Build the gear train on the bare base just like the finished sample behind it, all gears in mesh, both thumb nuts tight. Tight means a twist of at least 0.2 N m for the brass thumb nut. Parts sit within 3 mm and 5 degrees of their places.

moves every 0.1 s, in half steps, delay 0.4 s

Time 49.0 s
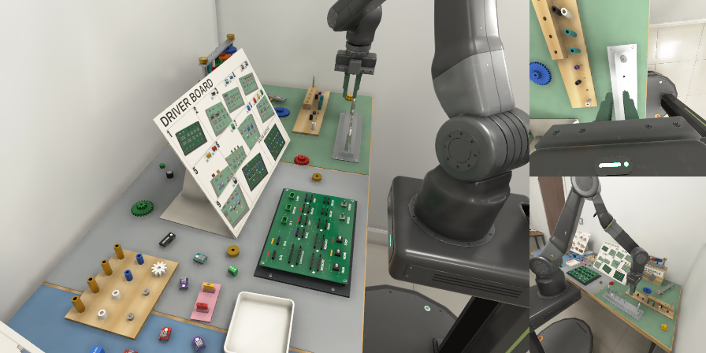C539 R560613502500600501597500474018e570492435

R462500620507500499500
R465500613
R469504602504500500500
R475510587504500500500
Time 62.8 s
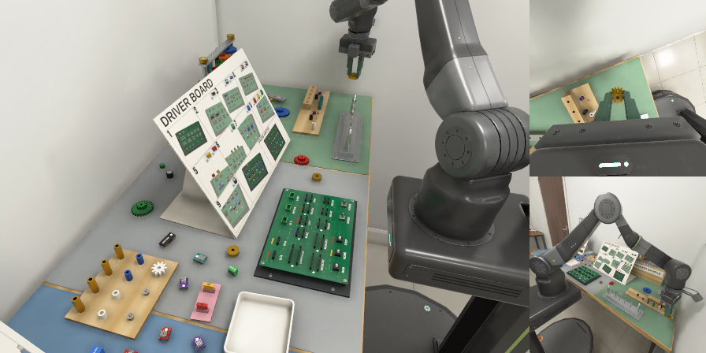C539 R575614543508599515586500449022e574505454

R474496376500486500500
R472498375498486499500
R471500377497486501500
R472500380499488502500
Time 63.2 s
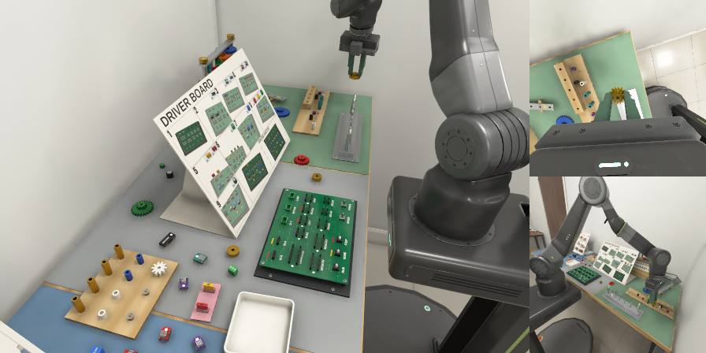C539 R571609523507599515589500455022e573495441

R475502386500488500500
R477504396500490500500
R481510410499492502500
R484516425497494501500
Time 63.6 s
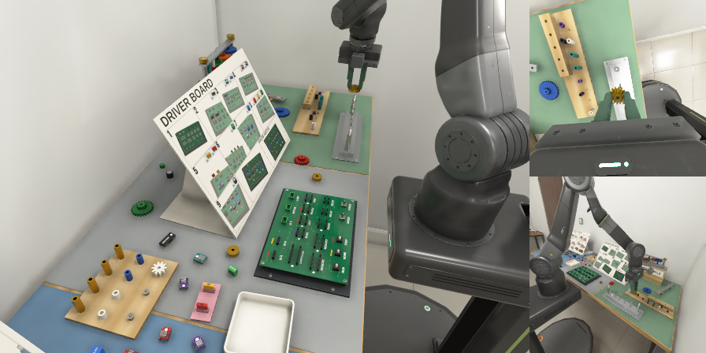C539 R565609497506599515593500464022e573485424

R488522443498496499500
R490528460500496500500
R496528475
R500524488
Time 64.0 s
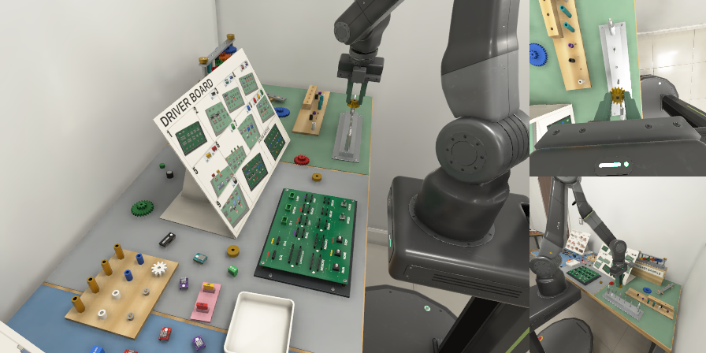C539 R560610472504599516596500472022e573479409

R500516496
R499510497
R499506497
R500502500
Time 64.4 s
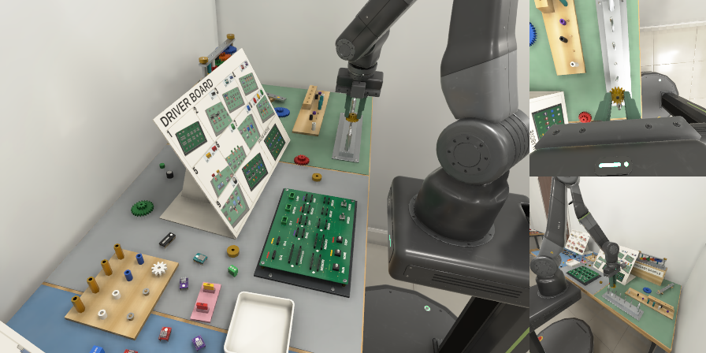C539 R558616465504599516597500474022e570480410

hold
hold
hold
hold
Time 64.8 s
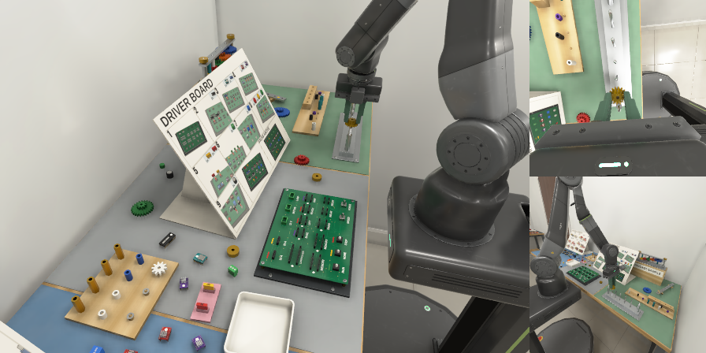C539 R558618465504599516597500474022e569481411

hold
hold
R498500499
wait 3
R501500498
R502502496
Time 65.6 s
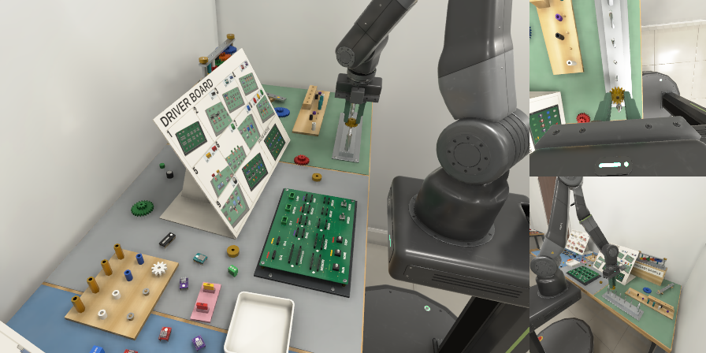C539 R558618465504599516597500474022e569481411

R502504496
R501506498
R501510498
R501510498
R501510498
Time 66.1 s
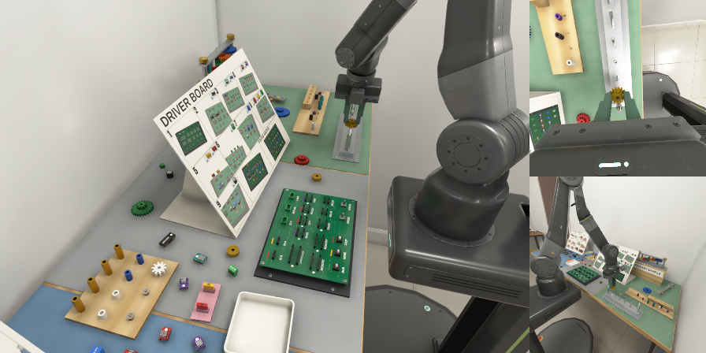C539 R558619465504599516597500474022e569481412

R501512498
R499512497
R498510499
R501510498
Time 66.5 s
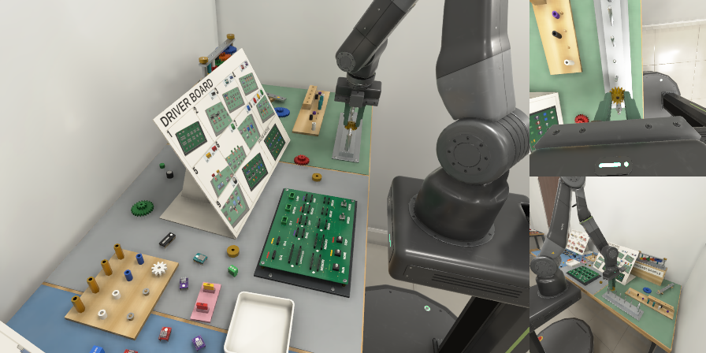C539 R558621465504599516597500474022e568482414

R501510498
R501510498
R501510498
R501510498
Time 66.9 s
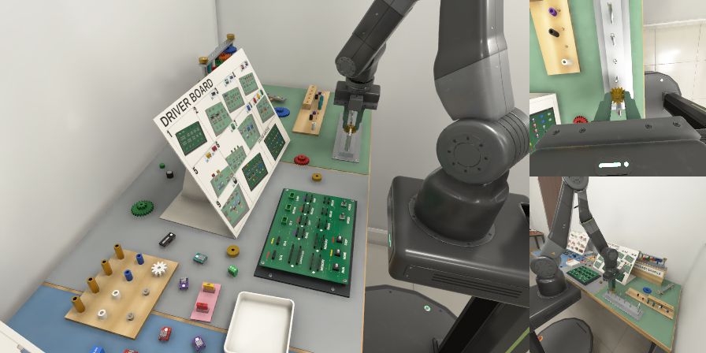C539 R558624465504599516597500474022e566484416

R501510498
R498512499
R498512499
R501510498
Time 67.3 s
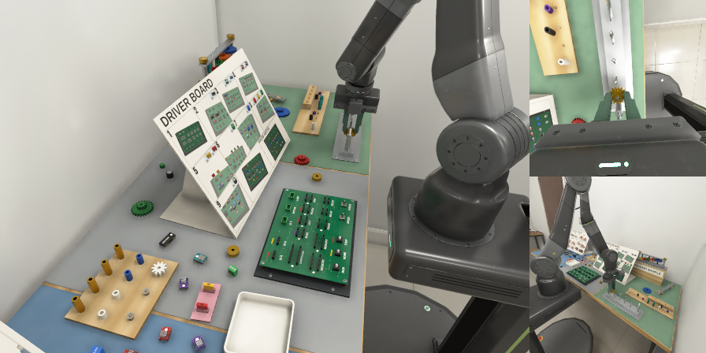C539 R558626465504599516597500474022e565485417

R501510498
R501510498
R501510498
R501510498
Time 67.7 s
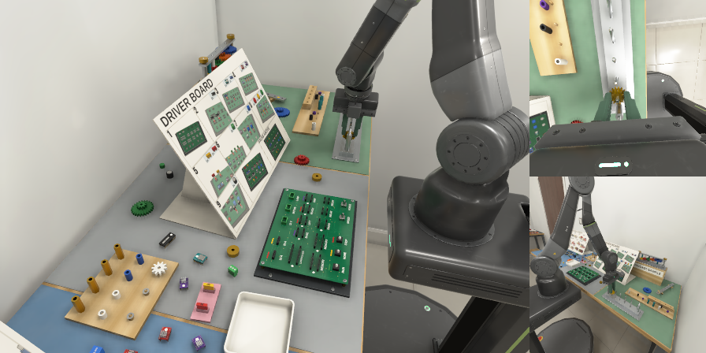C539 R558629465504599516597500474022e563486420

R500510500
R501510498
R501510498
R501510498
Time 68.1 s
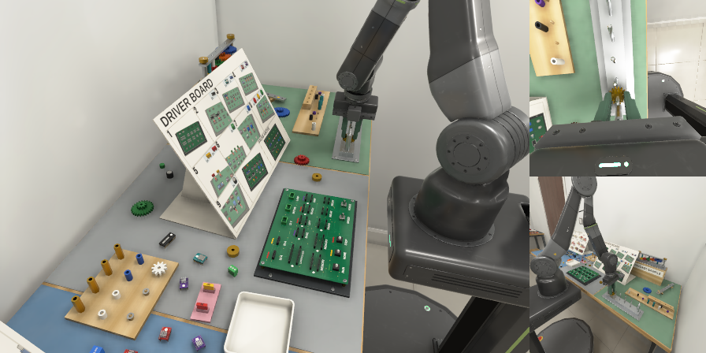C539 R558631465504599516597500474022e561488423

R501508498
R501504498
hold
hold
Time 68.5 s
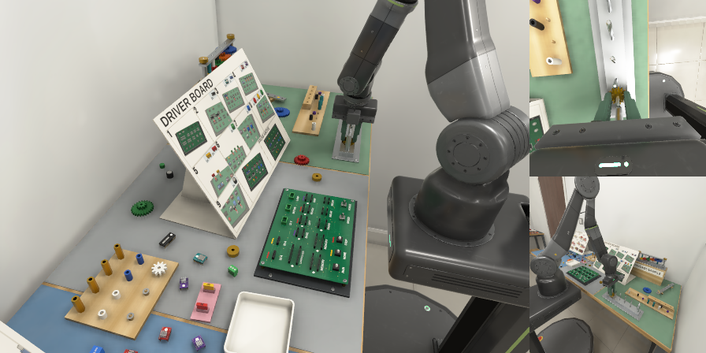C539 R558633465504599516597500474022e560489425

hold
hold
R501500498
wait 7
R501498498500500500510
R501498498500500500509
hold
hold
hold
hold
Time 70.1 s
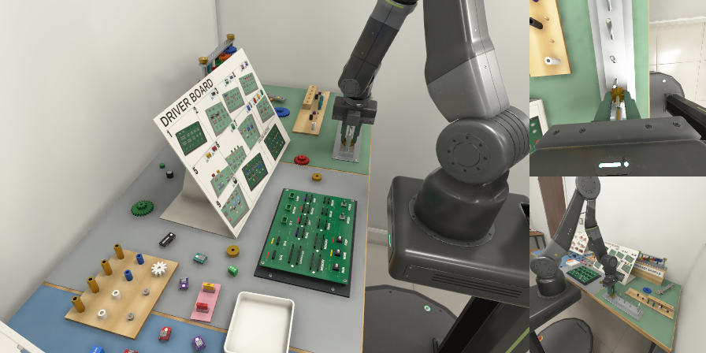C539 R558634465504599516597500474022e560490425

hold
R500484500
R498466499
R498442504
R497424510500498500500
R489426528498482499500
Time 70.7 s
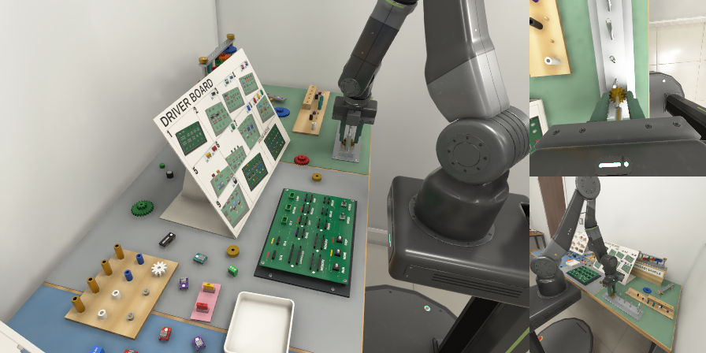C539 R558634465504599516597500474031e560490425

R479438548496462500500
R472456569493440501500
R469470579494422499491
R469484579492414498500
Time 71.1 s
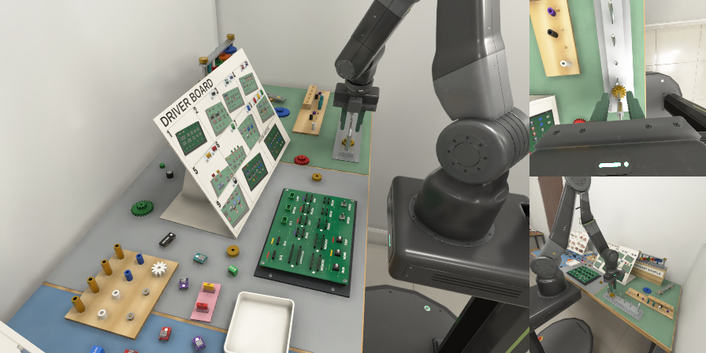C539 R557620467503599516597501476031e568482413

R470492572493412496500
R472498571493410496500
R473500570496410495500
R473504574496412495500
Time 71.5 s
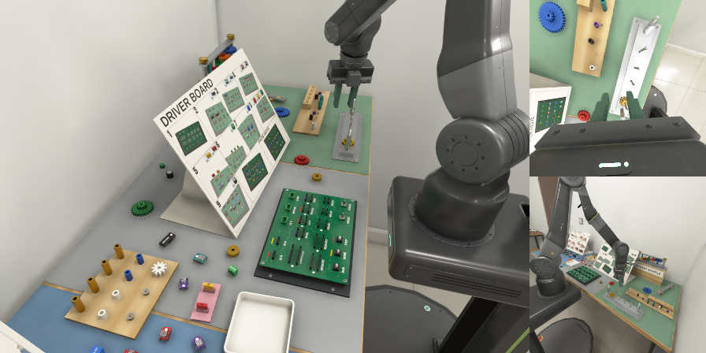C539 R552612479498599512599500516031e570483416

R472510576497412494500
R474526572497420494500
R476540564498434495500
R483550548502460496500
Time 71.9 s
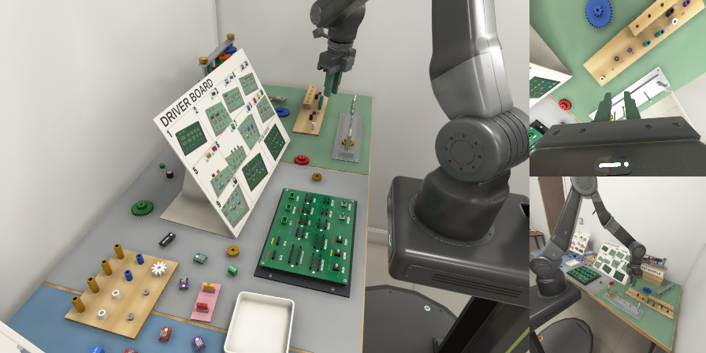C539 R545612497496600503562500579022e565491432

R491552529503482499500
R496542511
R499532502
R501520498
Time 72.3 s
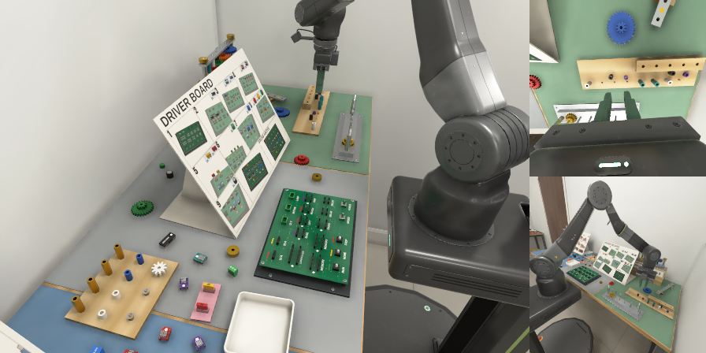C539 R539619513499600499513501599022e558503445

R501512498
hold
hold
hold
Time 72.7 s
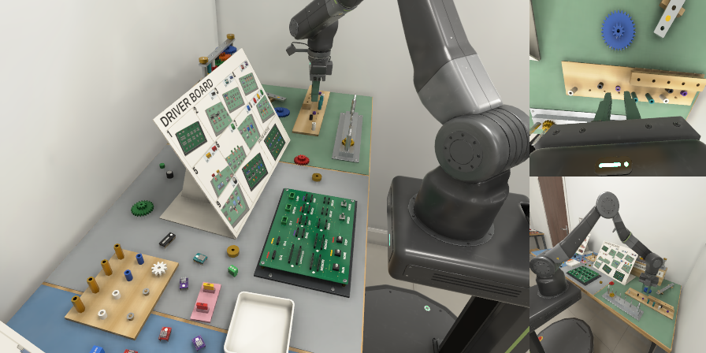C539 R538627516500600499508501600022e556507448

hold
hold
R502512496
R502526496
R501534498
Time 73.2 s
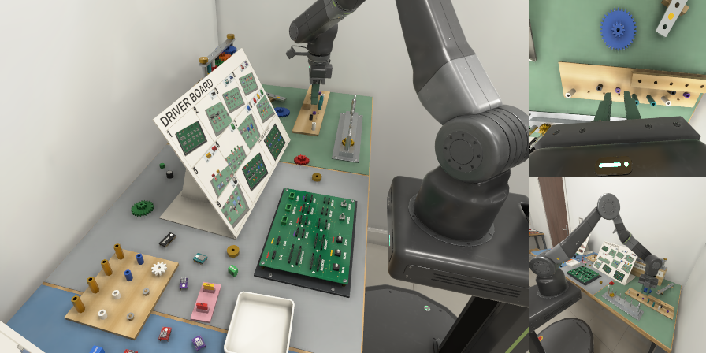C539 R538629516500600500509500600022e556508449

R501534498
R501530498
R501522498
R502514496
R502508496
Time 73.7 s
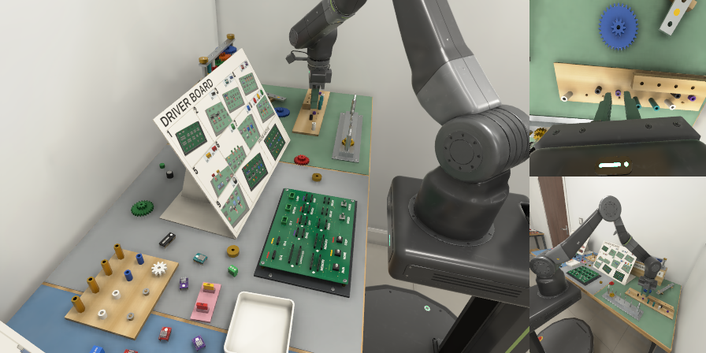C539 R538634516500600500509500600022e554511452

hold
hold
hold
hold
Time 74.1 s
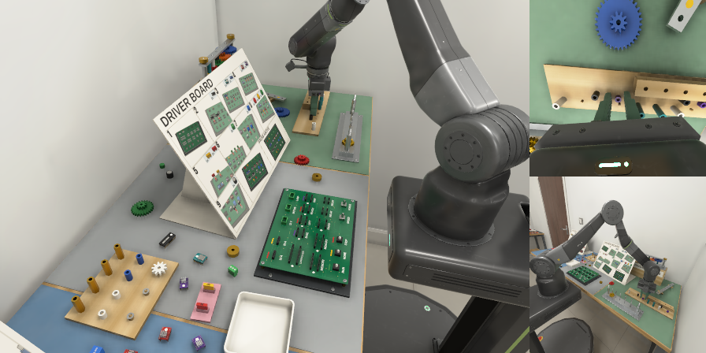C539 R538639515500600500509500600022e554513453

hold
R501498498500500500478
hold
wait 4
R501488498
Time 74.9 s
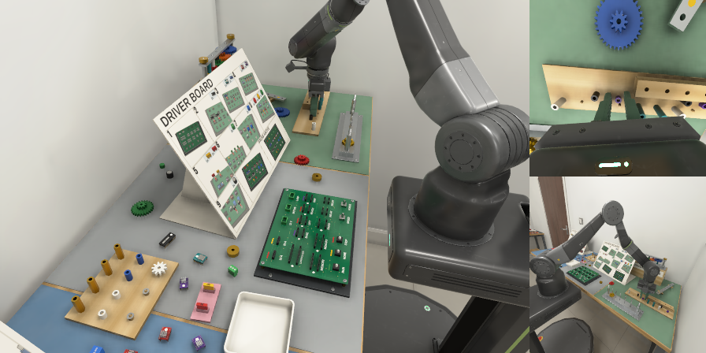C539 R538639515500600500509500600020e553513453

R501470498
R501446498
R502422496
R507412488500504500500
R514416474500510500500
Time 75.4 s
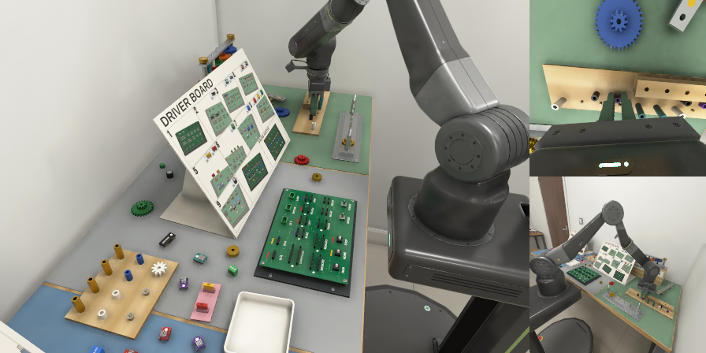C539 R538638515500600500509500600011e554512452

R524432456500530500500
R531448439498556499500
R534464430498576499500
R534478430498584499500
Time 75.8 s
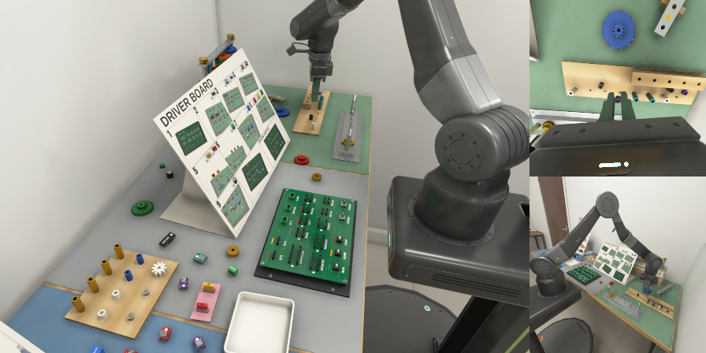C539 R539624515499600500510500600011e557505446

R535488432500588500500
R534494434500588500500
R534498434500588500500
R534504434498588499500
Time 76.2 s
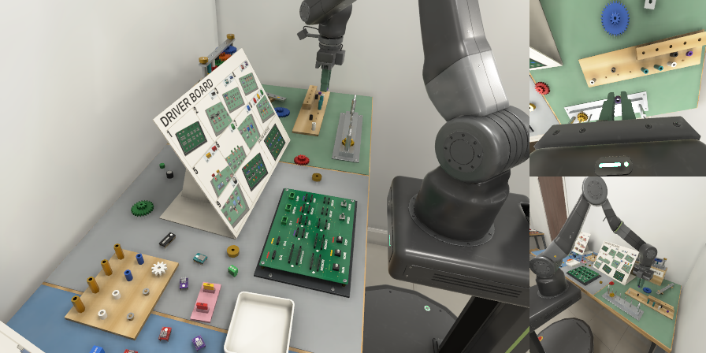C539 R545612501500600500553500585011e565492432

R532508433498584499500
R531514435500576500500
R528522445500562500500
R519528460500544500500
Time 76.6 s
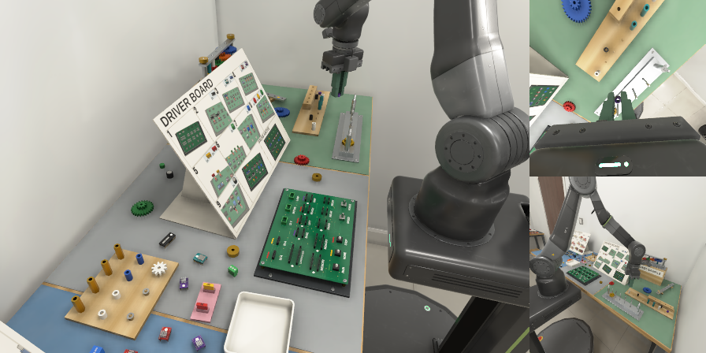C539 R553611487500600500594500535011e569486423

R511528476500528500500
R504524489500514500500
R503518495500506500500
R501510498
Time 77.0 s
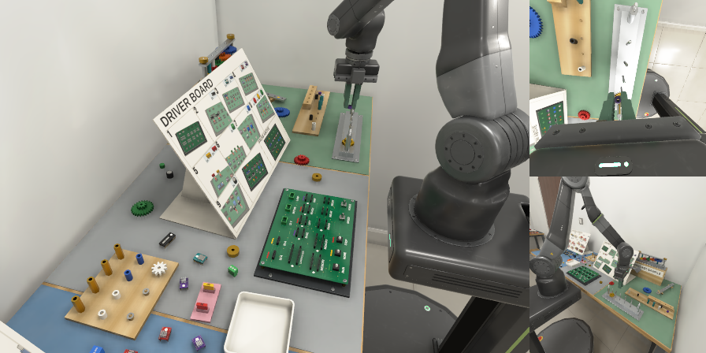C539 R559615475500600500599500484011e571484420

R501504498
hold
R499500497
hold
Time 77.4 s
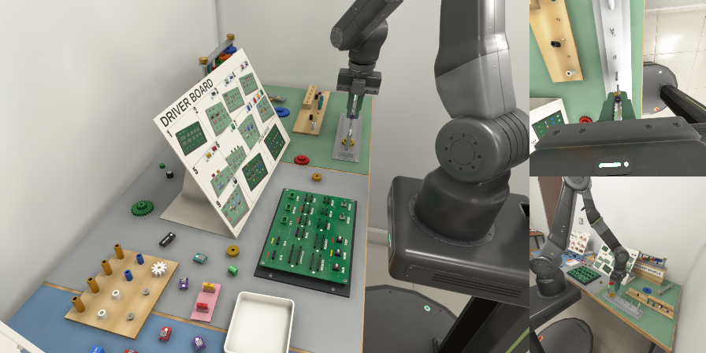C539 R560620473500600500597500474011e570485422

hold
R501500498
hold
R501504498
R499508497
R499510497
R501510498
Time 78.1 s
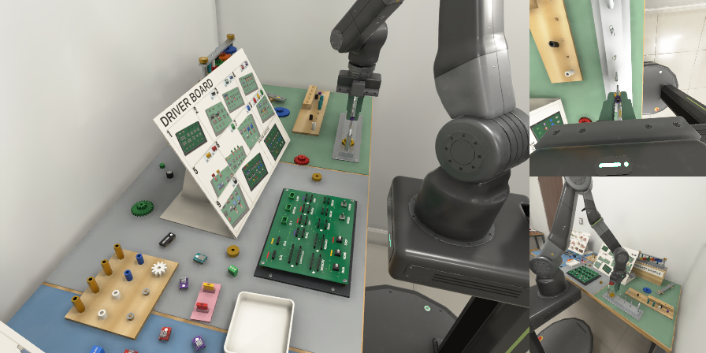C539 R560621473500600500597500474011e570485422

R501510498
R501510498
R499510497
R499510497
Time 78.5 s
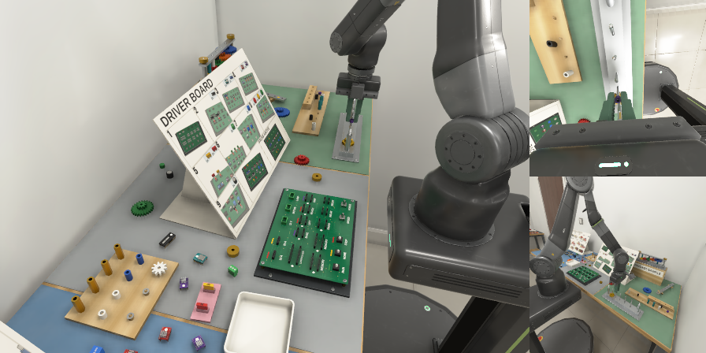C539 R560623473500600500597500474011e569486424

R501510498
R501510498
R501510498
R499510497
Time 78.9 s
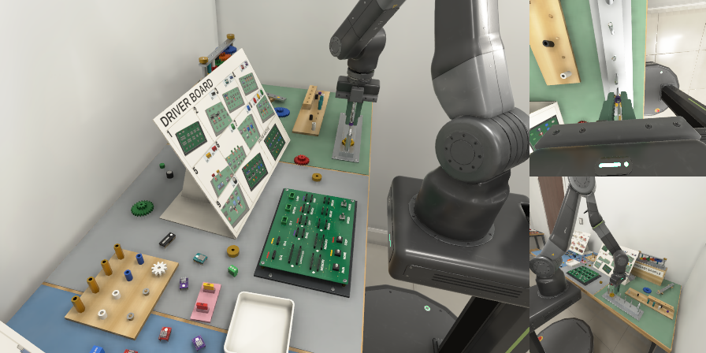C539 R560625473500600500597500474011e568487425

R499510497
R501510498
R501510498
R501510498
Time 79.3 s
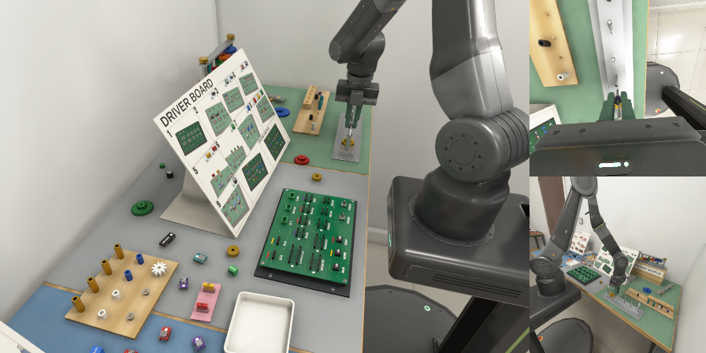C539 R560628473500600500597500474011e566489428

R499510497
R499510497
R501510498
R501510498
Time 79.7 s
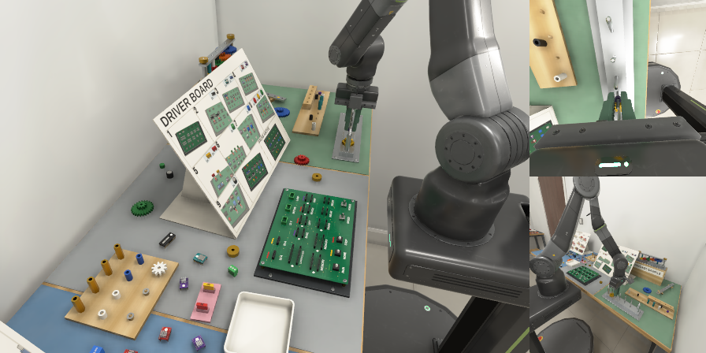C539 R560630473500600500597500474011e565490430

R501510498
R499510497
R501510498
R501510498
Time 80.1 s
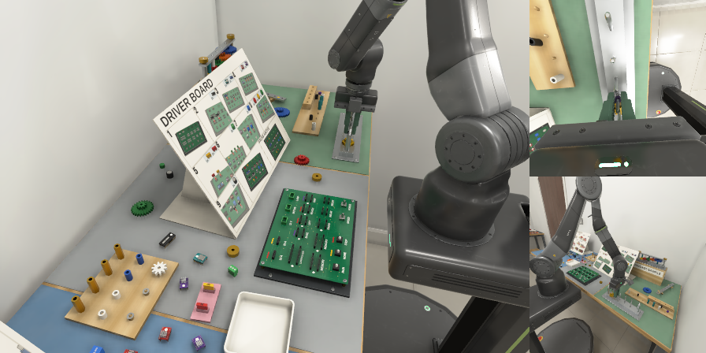C539 R560633473500600500597500474011e565491431

R500510500
R498510499
R499506497
R501498498
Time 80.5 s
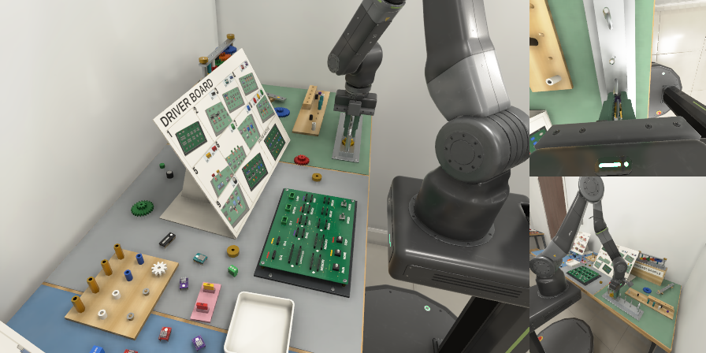C539 R560635473500600500597500474011e563493433

hold
hold
hold
hold
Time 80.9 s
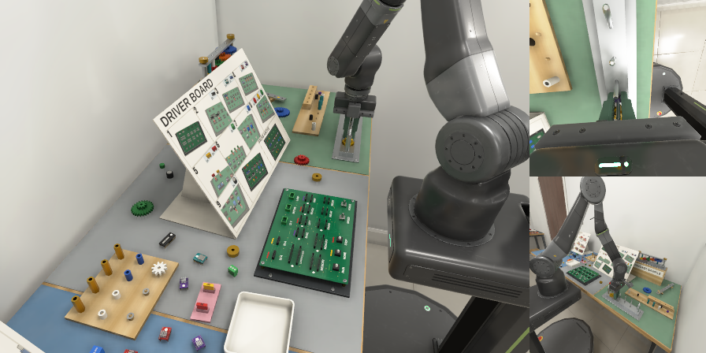C539 R560636473500600500597500474011e563494434

hold
R499500497500500500511
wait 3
R501498498
R501484498
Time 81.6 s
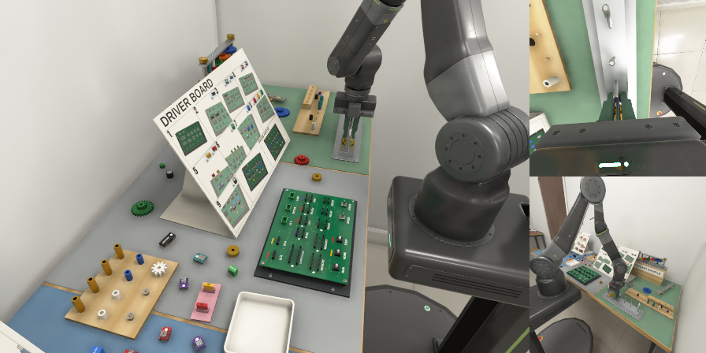C539 R560636473500600500597500474011e563494434

R501466498
R499442497
R496420495
R483418486500494500500
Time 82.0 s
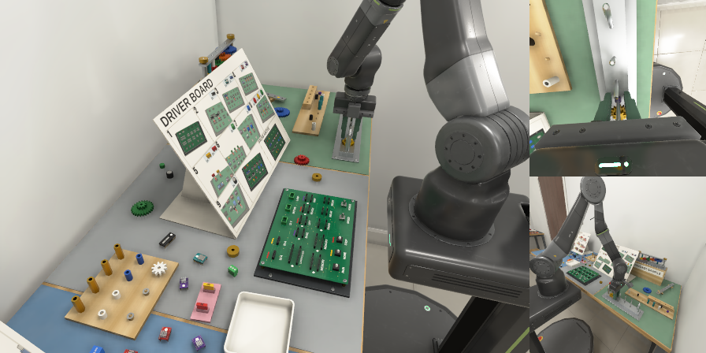C539 R560636473500600500597500474022e563493434

R466428475500486500511
R441446461500468500500
R420460447500448500500
R405480437500434500500
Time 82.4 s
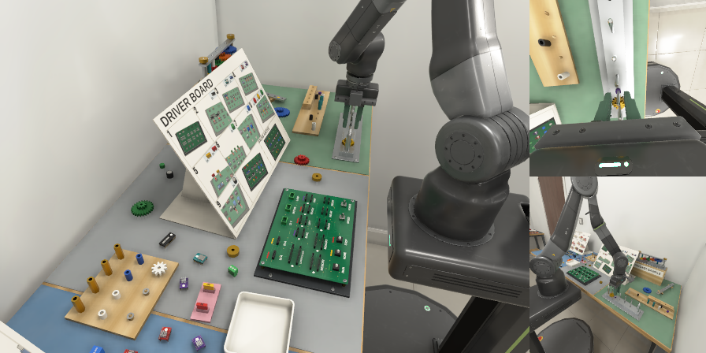C539 R559625473500600500597500474022e568487425

R399496431500428500500
R406514438500434500500
R421528448499448502500
R445542463497466501500
